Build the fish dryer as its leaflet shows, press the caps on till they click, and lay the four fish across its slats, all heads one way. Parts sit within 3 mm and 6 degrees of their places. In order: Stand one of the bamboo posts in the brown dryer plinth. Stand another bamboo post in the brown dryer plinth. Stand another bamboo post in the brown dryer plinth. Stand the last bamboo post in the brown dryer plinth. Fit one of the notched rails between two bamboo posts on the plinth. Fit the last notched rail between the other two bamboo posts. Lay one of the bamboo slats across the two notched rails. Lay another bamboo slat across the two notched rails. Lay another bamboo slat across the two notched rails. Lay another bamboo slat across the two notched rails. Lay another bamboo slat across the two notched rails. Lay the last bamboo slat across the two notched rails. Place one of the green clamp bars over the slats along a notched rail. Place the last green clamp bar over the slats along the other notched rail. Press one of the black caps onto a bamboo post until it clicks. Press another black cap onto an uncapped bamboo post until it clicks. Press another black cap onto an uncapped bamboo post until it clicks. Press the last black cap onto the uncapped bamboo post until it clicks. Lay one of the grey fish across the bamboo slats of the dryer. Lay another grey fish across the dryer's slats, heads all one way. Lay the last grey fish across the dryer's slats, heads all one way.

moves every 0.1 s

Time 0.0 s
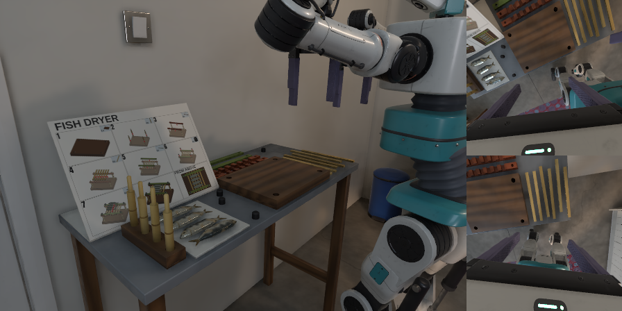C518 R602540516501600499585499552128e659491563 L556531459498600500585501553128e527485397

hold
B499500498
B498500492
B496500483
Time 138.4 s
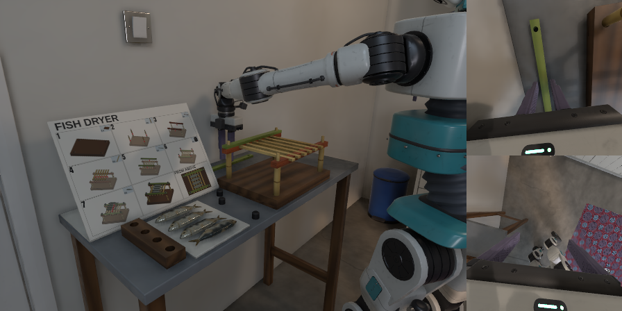C518 R686540531500600499584499446128e756494509 L493598536500600502575502434032e520520465

L501512504
L500511502
hold
L500502500
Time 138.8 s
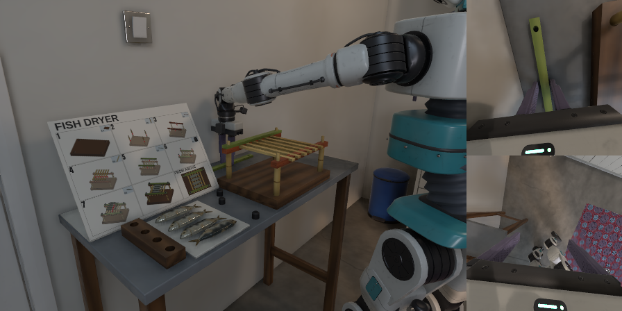C518 R686540531500600499584499446128e756494509 L493602537500600502575501434032e522522467

hold
L500500500500500500468
L500500500
hold
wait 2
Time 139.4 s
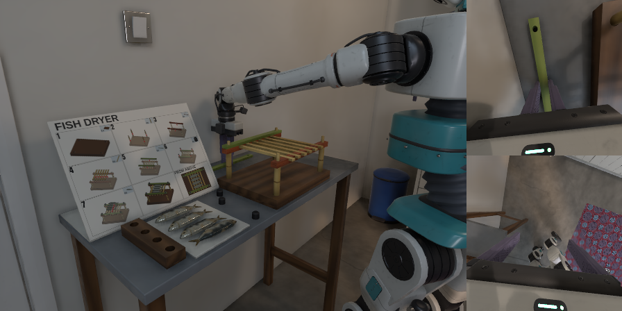C518 R686540531500600499584499445128e756494509 L493602537500600502575502434021e522522467

hold
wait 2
L504488497
L508475493
L513463487e481483477
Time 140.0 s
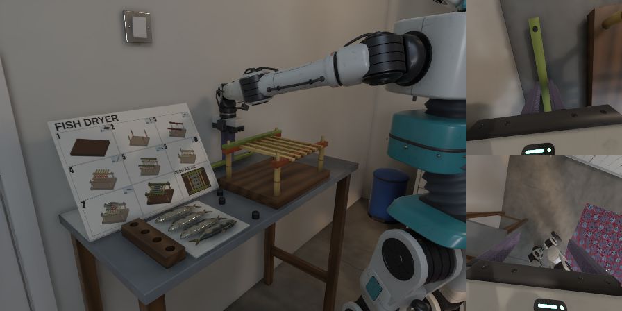C518 R686540531500600499584499445128e756494509 L495597536499600502575502434021e519520463

L518457482
L521455480
L521455480
L521457478
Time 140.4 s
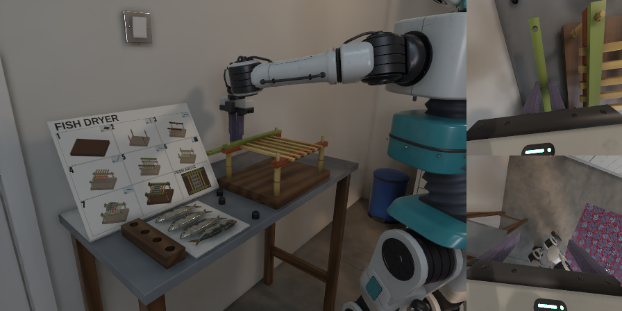C518 R686540531500600498584499445128e756494509 L503577528499600503575503434021e511513452

L522459476
L527465472
L532473469
L536482466e494493478
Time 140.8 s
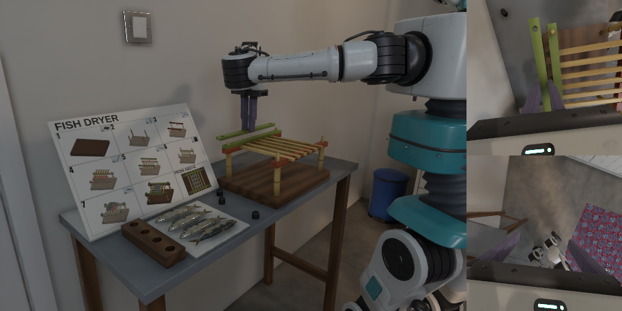C518 R686540531500600498584499445128e756494509 L515562516499600503575503434021e508508441

L538490464e495494478
L538496462e495495475
L538498461
L537498462
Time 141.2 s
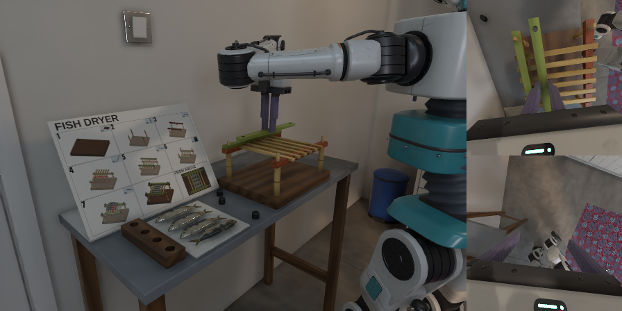C518 R686540531500600498584499445128e756494509 L532560499499600503575503434021e506506431

L537498463
L536497463
L534497463
L529501469
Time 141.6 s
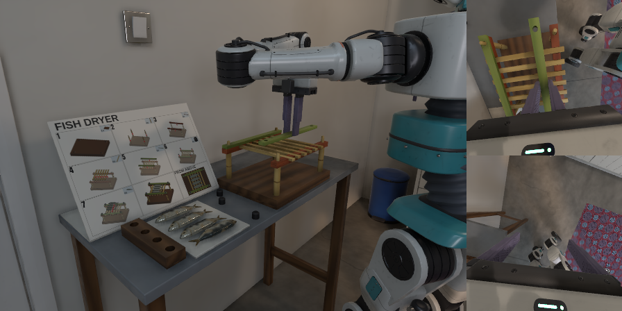C518 R686540531500600498584499445128e756494509 L547558483499600503575503434021e506505424

L523505477
L513505488
L504504497
L500504500
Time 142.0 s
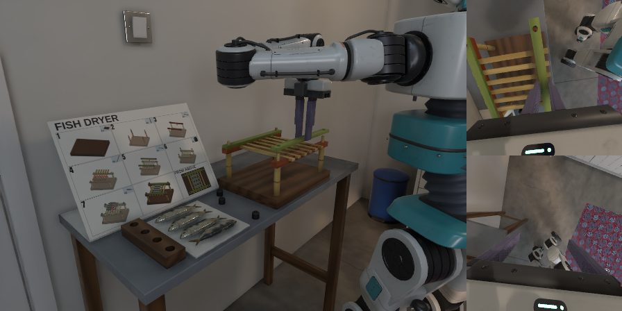C518 R686540531500600499584499445128e756494509 L554560477499600502575502434021e506505423

L499503500
hold
hold
L500504500
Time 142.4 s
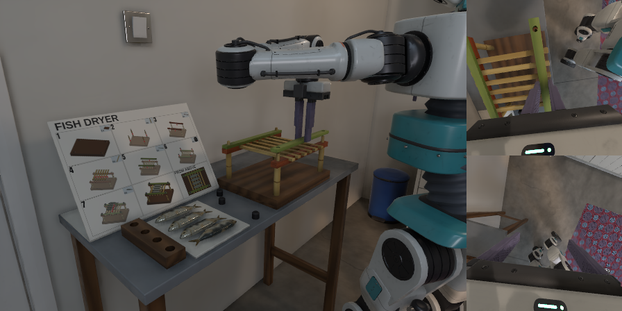C518 R686540531500600499584499446128e756494509 L553561477500600502575501434021e506505422

L500508500501500501500
L500509500
L500507500
L500504500
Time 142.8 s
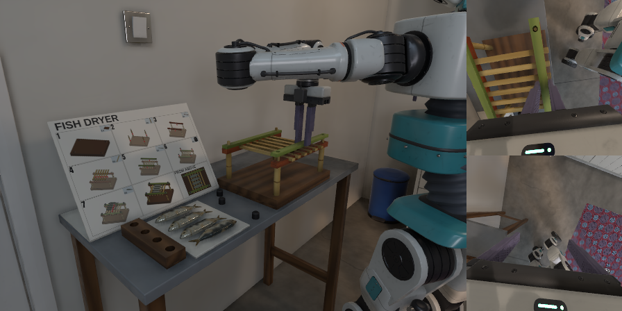C518 R686540531500600499584499446128e756494509 L553564477499600503575503434021e506506422

hold
hold
L500507500
L499513500500500500515
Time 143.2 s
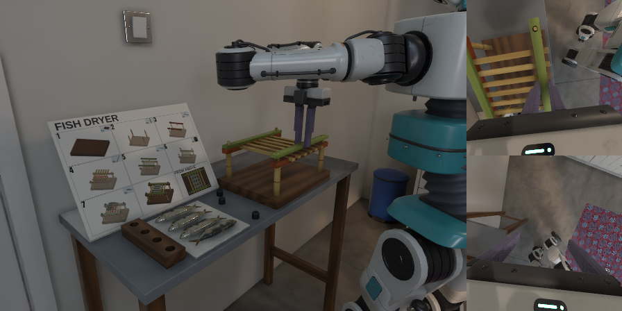C518 R686540531500600499584499445128e756494509 L553566477499600502575503434021e506506422

L499510500500500500511
hold
hold
hold
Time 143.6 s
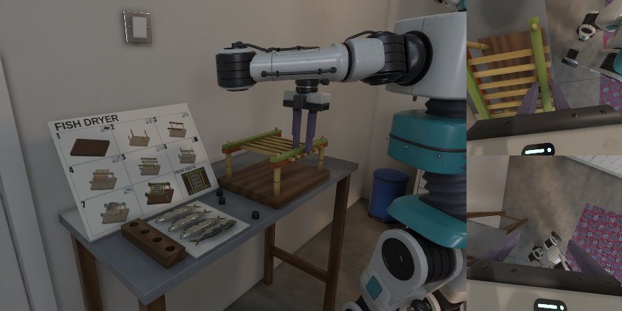C518 R686540531500600499584499445128e756494509 L553569477499600502575502434032e506507421

hold
L500498500
L500493500
L500488500
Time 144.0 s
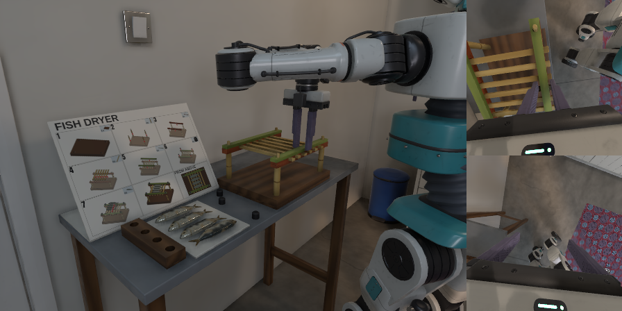C518 R686540531500600499584499445128e756494509 L553567477499600503575503434032e506506421

L500487500
L500488501
L499493501
hold
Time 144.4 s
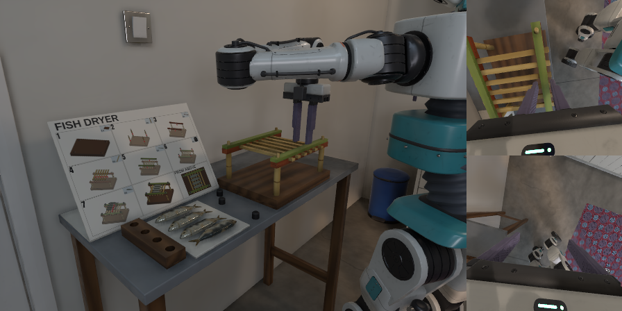C518 R686540531500600499584499445128e756494509 L553563477499600503575503434032e506506422

L500500500
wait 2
B507500500
B516500500
B519500500
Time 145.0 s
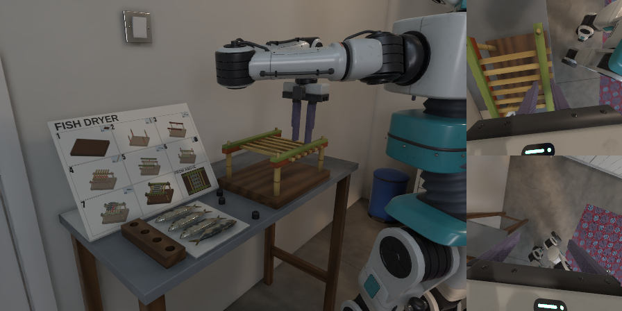C518 R685539533500600499584500446128e755494512 L552562480499600503575503434032e505506425

B512500500
hold
hold
hold
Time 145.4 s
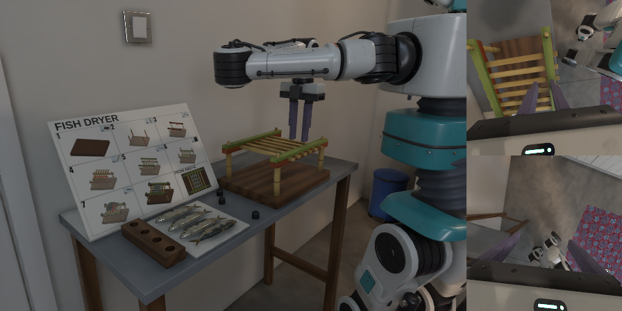C518 R684539537500600499584499446128e754494515 L551563483499600502575503434032e504506428

L500500501
hold
hold
hold
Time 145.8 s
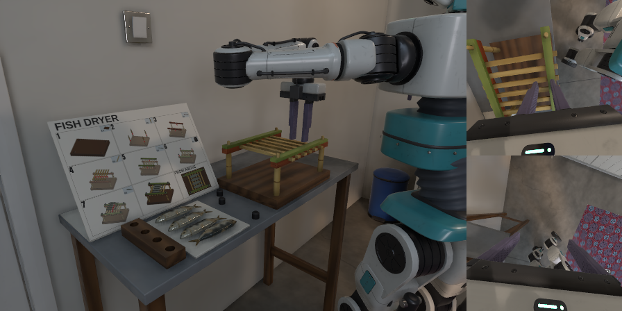C518 R684540537500600499584499445128e754494515 L551563483499600502575503434032e504506428

hold
L492495497500498500500
L481491492500496500500
L468497486500492500500
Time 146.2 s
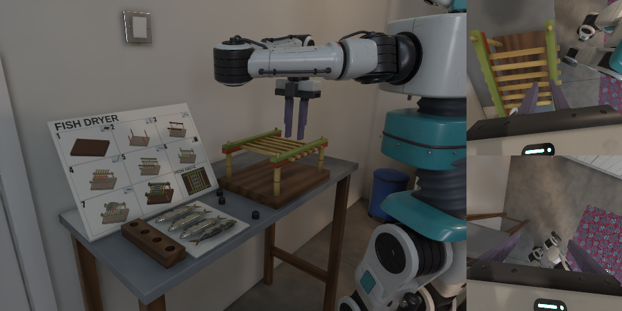C518 R684540537500600499584499445128e754494515 L546560481499600503578503437032e504504423

L458507481500489500500
L454511479500488500500
L454512479500488500500
L455514479500489500500
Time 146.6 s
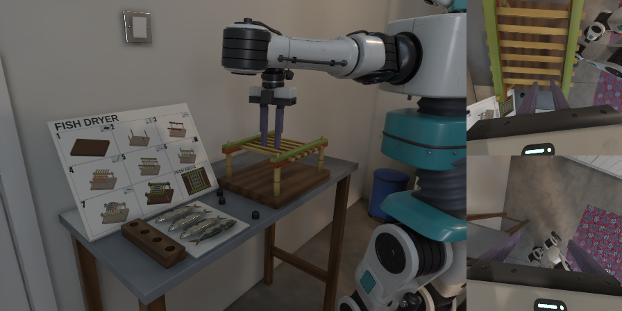C518 R684540537500600499584499445128e754494515 L526565471499600502588502452032e510497400

L456518479500489500500e516489469
L456522479500489500500e514493475
L455524480500489501500
L456527481500489501500
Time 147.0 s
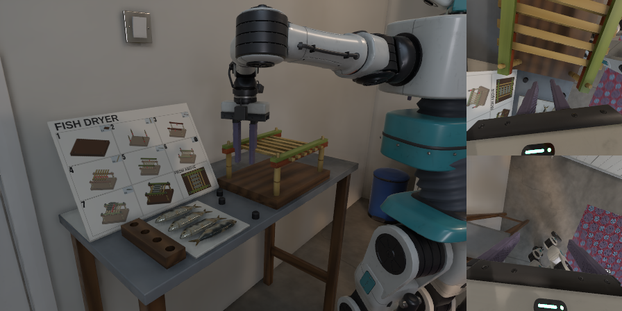C518 R684540537500600499584499445128e754495515 L506575461499600502595501468032e516493389

L460531482500490500500
L466533482500491501500
L474533484500492501500
L485532490
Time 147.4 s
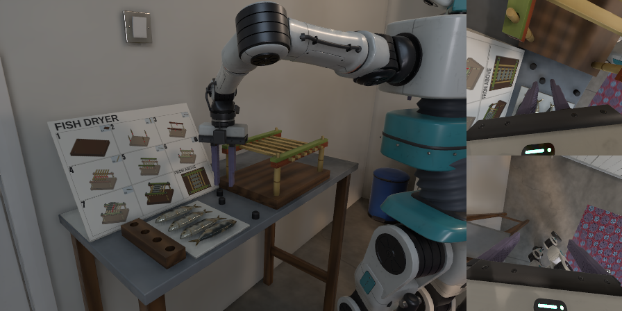C518 R684540537500600499584500446128e754495515 L493590453499600502598501480032e517492388

L494528497
L498516500
hold
L501500500
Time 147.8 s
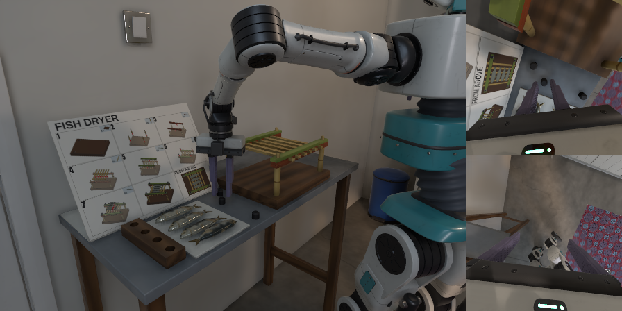C518 R684540537500600499584499445128e754495515 L492596452499600502598501480032e515493391

hold
L500501500
L500505501
L500510500
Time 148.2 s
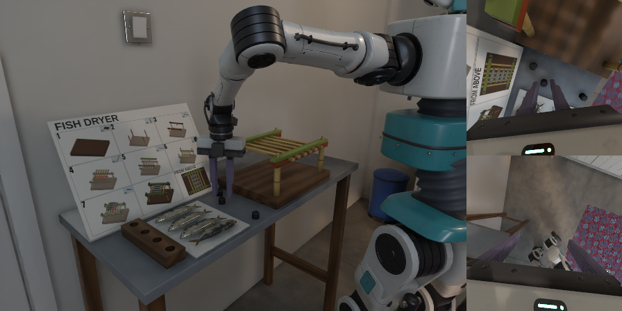C518 R684540537500600499584499445128e754495515 L492597453499600502598501480032e515493391

L499512500500499500500
L499512499
hold
L500502500
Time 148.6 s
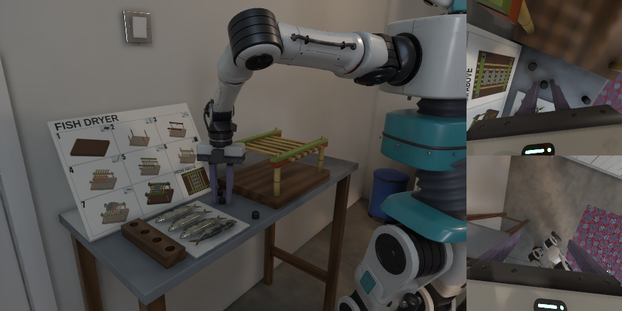C518 R684540537500600499584499446128e754495515 L492601452499600502598502481032e514494393

hold
L500500500500500500468
hold
hold
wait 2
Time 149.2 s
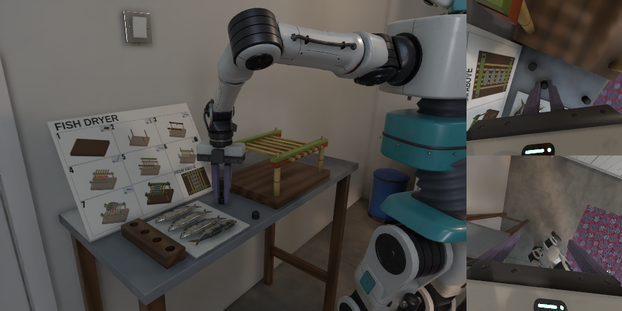C518 R684540537500600499584499446128e754495515 L492601452499600502598501481018e514494393

hold
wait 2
L500488504
L501475508e503501494
L503464515e502504495
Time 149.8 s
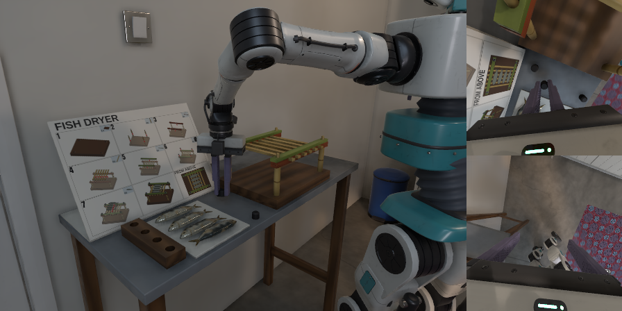C518 R684539537500600499584499445128e754494515 L492594455499600502598502481018e514494391

L504458521
L504455525499500500500
L504454527
L505455528
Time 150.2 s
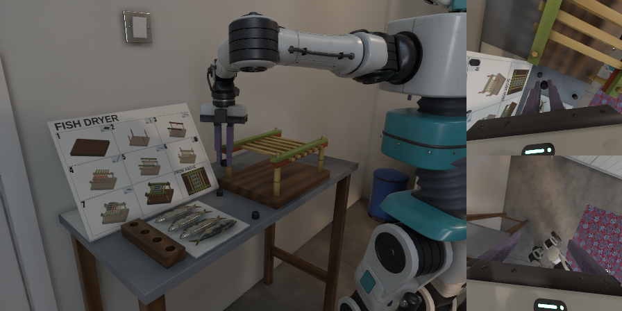C518 R684540537500600499584499445128e754494515 L494574466498600502598502481018e513495393

L505457528
L506463533
L507470539
L506484537
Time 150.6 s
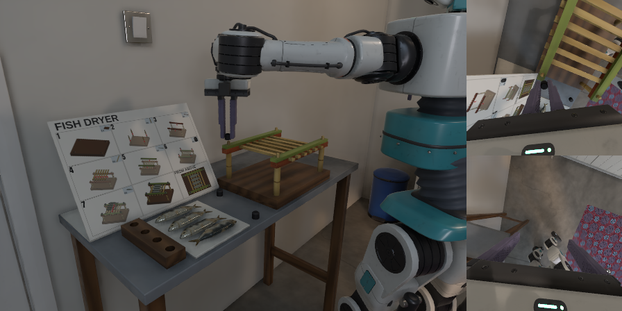C518 R684540537500600499584499445128e754494515 L496559481499600501598502481018e508499405

L504495529
L502501516
L501503506
L500504501
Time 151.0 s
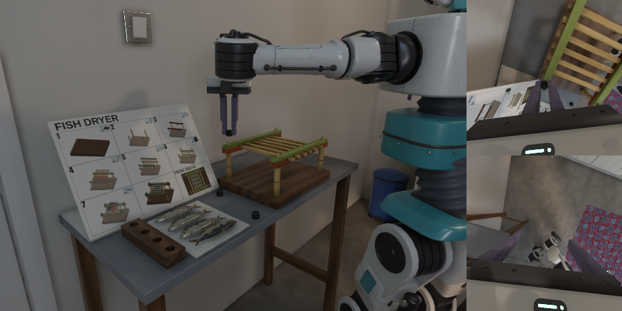C518 R684540537500600499584499446128e754494515 L497559487499600501598502481018e505502414

L500503500
hold
hold
hold
L498503494
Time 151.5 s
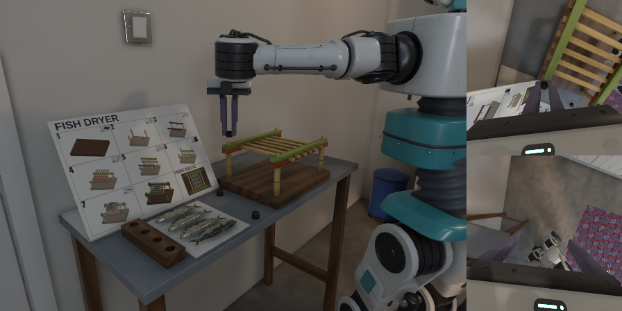C518 R684540537500600499584499445128e754494515 L497560487499600501598502481018e505502413

L497506488
L499508491
L500509498
L501506501500501500500
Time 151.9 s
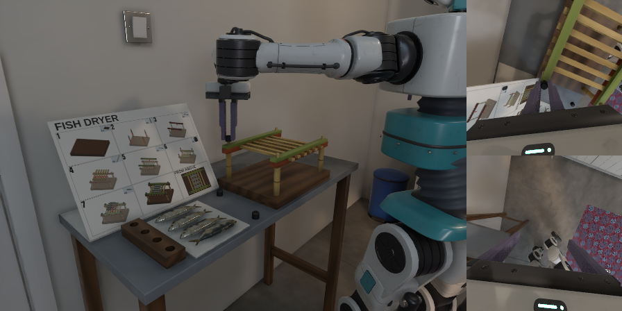C518 R685540537500600499584500445128e754494515 L496563484498600502598502481018e506501410

hold
hold
hold
L499498499
L499493500
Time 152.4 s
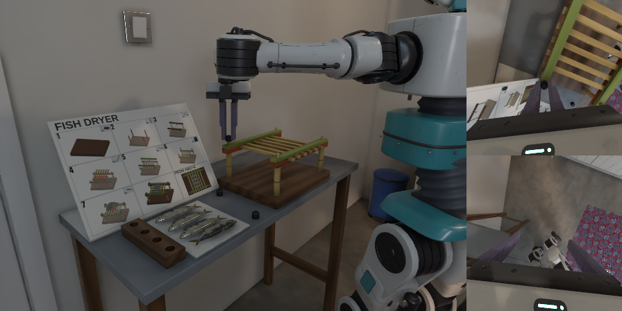C518 R685540537500600499584499445128e754494515 L497562483498600502598502480018e506501410

L501492505
L504495509
L503499507
hold
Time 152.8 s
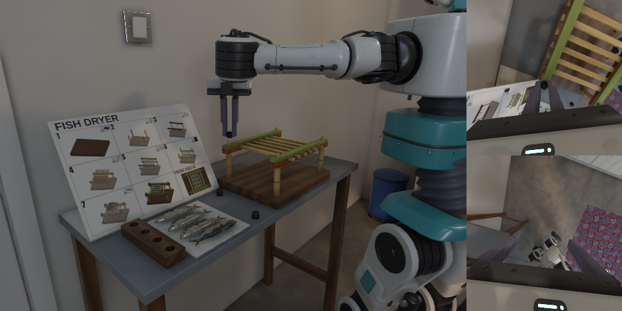C518 R685540537500600499584499445128e754494515 L497560486499600501598502480018e506501413

hold
hold
L498503496
L497506492
